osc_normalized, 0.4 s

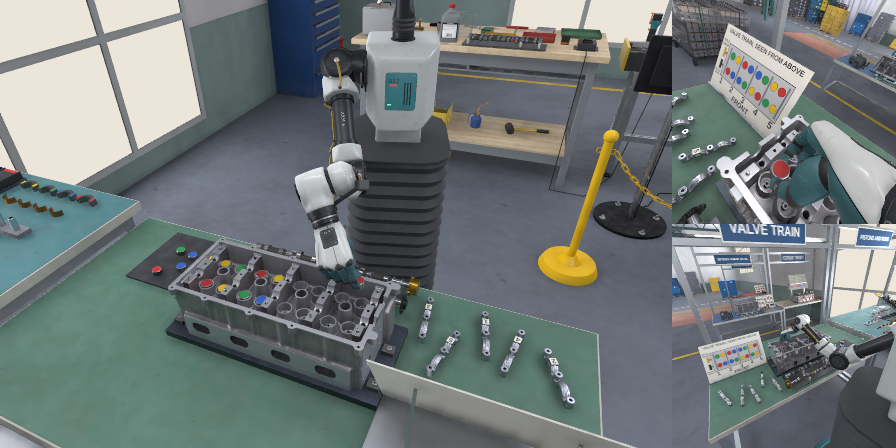R 620 -80 187, -5 37 -93, 99 14 0, 12, tips 15 28 124, 15 65 125, 6 45 63, -10 43 56, -22 42 51. Base. Camera 1368 -18 853, -82 -11 -57, -12 99 -3

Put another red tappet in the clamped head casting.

[0.011, 0.045, -0.115, 0.000, 0.000, 0.000, 1.00, 0.000, 0.000, 0.000, 0.000, 0.000, 0.000, 0.000, 0.000, 0.000, 0.000, 0.000, 0.000, 0.000, 0.000, 0.000, 0.000, 0.000, 0.000]
